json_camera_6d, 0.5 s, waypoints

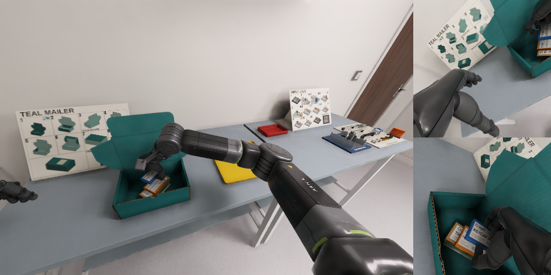R -205 147 525, -2 84 54, -90 -25 36, 25, tips 17 19 106, 17 74 107, 6 45 63, -10 43 56, -22 41 51. L -407 172 284, -2 84 54, 34 51 -79, 96, tips 15 12 123, 21 -106 124, 4 -106 125, -13 -107 122, -28 -104 102. Base. Head -20 29. Camera 505, 3 -84 -54
{"right": {"position": [-0.205, 0.147, 0.525], "rotation": [-0.439, 0.477, -0.762, -0.898, -0.254, 0.359], "gripper": 0.025, "thumb": [0.017, 0.019, 0.106], "index": [0.017, 0.074, 0.107], "middle": [0.006, 0.045, 0.063], "ring": [-0.010, 0.043, 0.056], "little": [-0.022, 0.041, 0.051]}, "left": {"position": [-0.407, 0.172, 0.284], "rotation": [0.940, -0.165, 0.299, 0.341, 0.515, -0.787], "gripper": 0.096, "thumb": [0.015, 0.012, 0.123], "index": [0.021, -0.106, 0.124], "middle": [0.004, -0.106, 0.125], "ring": [-0.013, -0.107, 0.122], "little": [-0.028, -0.104, 0.102]}, "base": [0.000, 0.000, 0.000], "head": [-0.348, 0.502]}

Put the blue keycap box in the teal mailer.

{"right": {"position": [-0.207, 0.186, 0.550], "rotation": [-0.443, 0.474, -0.761, -0.896, -0.260, 0.360], "gripper": 0.010, "thumb": [0.016, 0.028, 0.104], "index": [0.018, 0.065, 0.105], "middle": [0.007, 0.045, 0.063], "ring": [-0.010, 0.042, 0.057], "little": [-0.021, 0.041, 0.050]}, "left": {"position": [-0.406, 0.172, 0.284], "rotation": [0.940, -0.164, 0.299, 0.340, 0.515, -0.786], "gripper": 0.096, "thumb": [0.015, 0.012, 0.123], "index": [0.021, -0.106, 0.124], "middle": [0.004, -0.106, 0.125], "ring": [-0.013, -0.107, 0.122], "little": [-0.028, -0.104, 0.102]}, "base": [0.000, 0.000, 0.000], "head": [-0.347, 0.502]}
